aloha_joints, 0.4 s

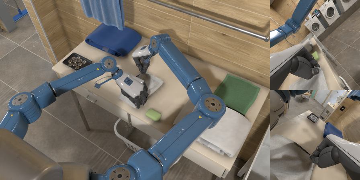R joints 75 60 -69 80 95 -66 -26, 816 -453 933, -6 -5 -100, 73 68 -8, 0, tips 17 62 176, 30 69 177, 5 74 178, -18 71 173, -39 73 155. L joints 81 -11 -86 58 -55 69 102, 595 -381 914, -8 -22 -97, 71 67 -20, 0, tips 20 -56 177, 31 -73 179, 5 -73 178, -18 -70 173, -39 -73 155. Torso joints 310. Camera -199 -312 2051, 62 -5 -79, -16 -98 -7
[1.413, -0.186, -1.494, 1.013, -0.968, 1.208, 1.772, 0.00, 0.020, -0.056, 0.177, 0.031, -0.073, 0.179, 0.005, -0.073, 0.178, -0.018, -0.070, 0.173, -0.039, -0.073, 0.155, 1.311, 1.045, -1.212, 1.405, 1.657, -1.156, -0.454, 0.00, 0.017, 0.062, 0.176, 0.030, 0.069, 0.177, 0.005, 0.074, 0.178, -0.018, 0.071, 0.173, -0.039, 0.073, 0.155, 0.310]

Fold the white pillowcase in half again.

[1.413, -0.186, -1.494, 1.013, -0.968, 1.208, 1.773, 0.00, 0.024, -0.086, 0.165, 0.028, -0.054, 0.171, 0.006, -0.064, 0.174, -0.018, -0.071, 0.173, -0.039, -0.073, 0.155, 1.310, 1.056, -1.210, 1.413, 1.653, -1.154, -0.437, 0.00, 0.025, 0.089, 0.164, 0.028, 0.055, 0.172, 0.006, 0.067, 0.174, -0.018, 0.070, 0.173, -0.039, 0.073, 0.155, 0.310]
